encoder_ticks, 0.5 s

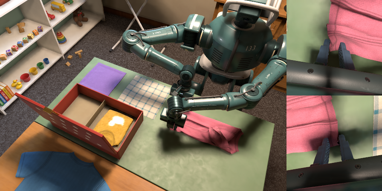R joints 100 50 -111 139 -111 77 94, 340 -164 17, 25 0 -97, -2 -100 0, 22. L joints 85 -20 -90 44 91 -90 -117, 459 -157 15, -10 0 -99, 1 100 0, 21. Torso joints 284. Base. Camera 993 -67 946, -56 -25 -79, -40 92 -1
3188,2616,785,3634,786,2923,3113,22,3018,1821,1022,2552,3087,1020,721,21,284,0,0,2048

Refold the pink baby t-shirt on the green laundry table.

3184,2601,789,3629,787,2925,3124,13,3016,1840,1022,2577,3085,1020,728,12,284,0,0,2048
